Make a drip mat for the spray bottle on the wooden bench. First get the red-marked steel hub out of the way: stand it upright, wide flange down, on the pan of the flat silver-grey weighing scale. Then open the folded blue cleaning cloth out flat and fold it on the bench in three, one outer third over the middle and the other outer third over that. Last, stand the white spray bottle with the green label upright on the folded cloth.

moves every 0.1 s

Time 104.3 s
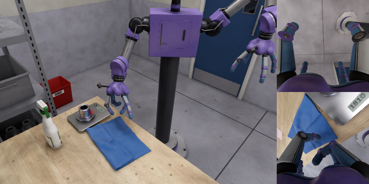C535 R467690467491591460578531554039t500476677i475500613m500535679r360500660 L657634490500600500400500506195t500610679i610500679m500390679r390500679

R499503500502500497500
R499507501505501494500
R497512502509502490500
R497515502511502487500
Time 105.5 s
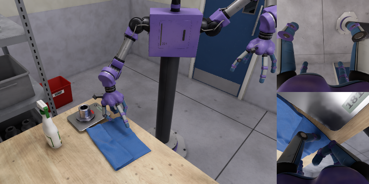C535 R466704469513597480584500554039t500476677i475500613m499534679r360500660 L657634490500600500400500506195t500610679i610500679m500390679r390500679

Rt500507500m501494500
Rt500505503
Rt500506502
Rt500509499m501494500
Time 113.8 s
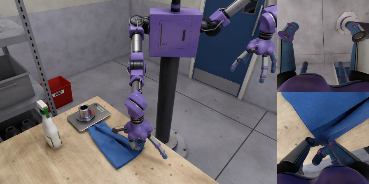C535 R500704414506600496553500585001t500499673i475500613m500520679r360500660 L657634490500600500400500506195t500610679i610500679m500390679r390500679

R500500499500501500500
R501492497499504499500m500491496
R501483494498507498500
R497478490497510496500m500490496
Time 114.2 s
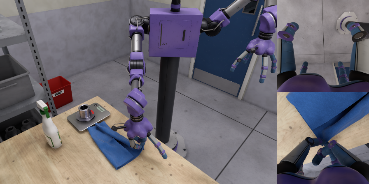C535 R500699412508599494559500580001t500499673i475500613m500519680r360500660 L657634490500600500400500506195t500610679i610500679m500390679r390500679

R491479486495513494500
R486484483494514493500
R483489483493513493500m500489495
R480495482493512493500
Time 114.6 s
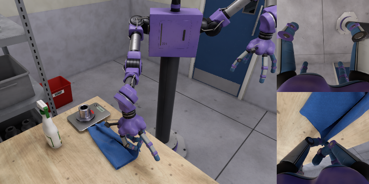C535 R494693405515597483574500567000t500498674i475500613m501518680r360500660 L657634490500600500400500506195t500610679i610500679m500390679r390500679

R478501482492512493500
R475507482492512494500m499489494
R475514483492511494500
R479517486493508495500
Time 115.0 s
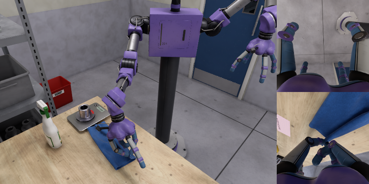C535 R484697397520593470584499554000t500498674i475500613m501518680r360500660 L657634490500600500400500506195t500610679i610500679m500390679r390500679

R484517491494505497500
R492511495496503499500
R497505498
R499501500499500500500
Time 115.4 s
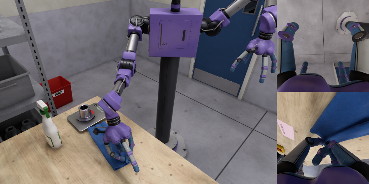C535 R481700395521591465586500551000t500498674i475500613m501518680r360500660 L657634490500600500400500506195t500610679i610500679m500390679r390500679

hold
R500501500
hold
hold
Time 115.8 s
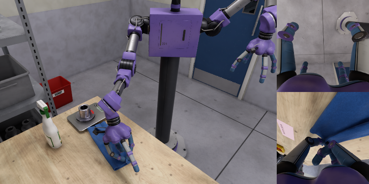C535 R481701395521591465586500551000t500498674i475500613m501518680r360500660 L657634490500600500400500506195t500610679i610500679m500390679r390500679

Rt500490503m499497499
hold
R500500500t500490502
Rt500490502
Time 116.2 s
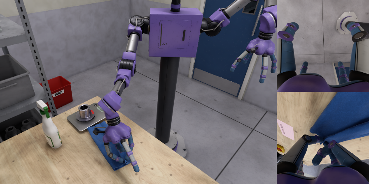C535 R481701395521591465586500551009t500487676i475500613m500515679r360500660 L657634490500600500400500506195t500610679i610500679m500390679r390500679

Rt500490502
Rt500490501
Rt500490501
Rt500490501
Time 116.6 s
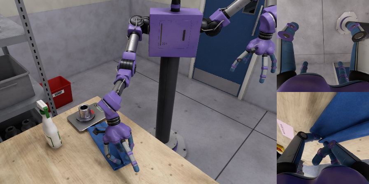C535 R481701395521591465586500551022t500474678i475500613m500515679r360500660 L657634490500600500400500506195t500610679i610500679m500390679r390500679

Rt500490500
Rt500490500
Rt500490500
Rt500496498
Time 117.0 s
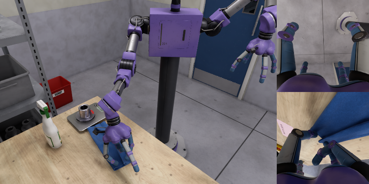C535 R481701395521591465586500551035t500461678i475500613m500515679r360500660 L657634490500600500400500506195t500610679i610500679m500390679r390500679

R499500499500500501500
R493499495498500504500t500500499
R488498491497500508500t500497502
R484498488496501513500t500496502
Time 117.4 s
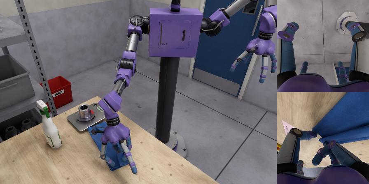C535 R477700392513592463586508551036t500459678i475500613m500515679r360500660 L657634490500600500400500506195t500610679i610500679m500390679r390500679

R484497487496501516500
R483496487495501515500
R483493488494500512500
R484488490495500508500
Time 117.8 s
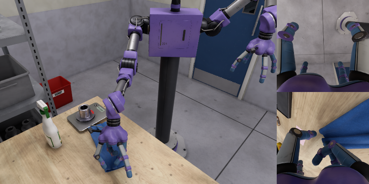C535 R469698387496590457582528549038t500458678i475500613m500515679r360500660 L657634490500600500400500506195t500610679i610500679m500390679r390500679

R487482491
R493486494
hold
hold
